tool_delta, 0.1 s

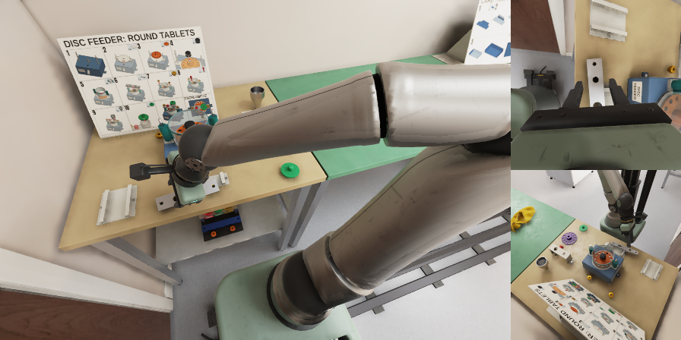R -197 422 259, -50 85 14, -36 -36 86, 49. Base. Camera 485, 0 79 62, 100 0 0

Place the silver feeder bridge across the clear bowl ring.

R500500523501499500500 B500500500
